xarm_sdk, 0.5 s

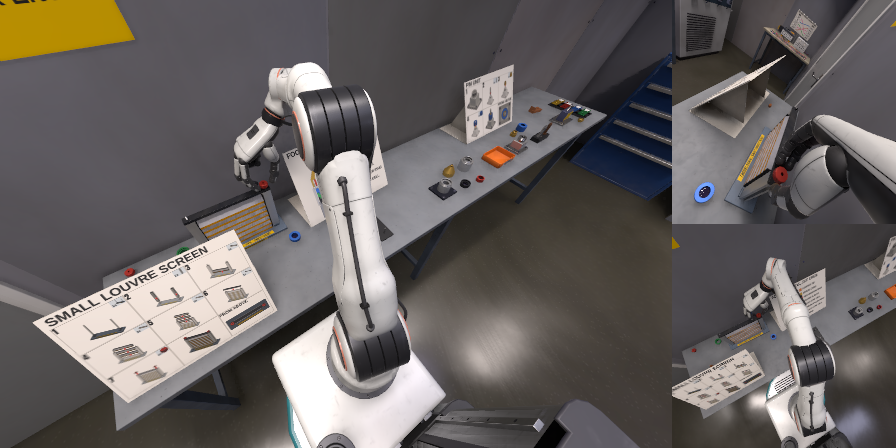R 636 -25 235, 1 0 -100, 7 100 0, 33, tips 21 39 176, 33 94 178, 9 94 177, -14 57 94, -30 55 85. Base. Head -34 52. Camera 5 114 778, 51 -34 -79, -56 -83 0
arm.set_servo_cartesian([635.7, -25.4, 234.9, -179.8, 0.6, 175.9])
arm.set_gripper_position(209)
arm.move_thumb(21.2, 39.3, 176.2)
arm.move_index(33.4, 94.3, 178.1)
arm.move_middle(8.9, 93.9, 177.4)
arm.move_ring(-14.1, 57.2, 93.8)
arm.move_little(-30.2, 55.1, 84.7)
base.move(0.0, 0.0, 0.0)
head.move(-33.9, 52.0)

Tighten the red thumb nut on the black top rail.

arm.set_servo_cartesian([635.3, -24.9, 233.7, -180.2, -0.1, 187.3])
arm.set_gripper_position(212)
arm.move_thumb(20.9, 39.6, 176.2)
arm.move_middle(8.9, 94.2, 177.5)
arm.move_ring(-14.2, 57.3, 93.7)
arm.move_little(-30.2, 55.4, 84.4)
base.move(0.0, 0.1, 0.0)
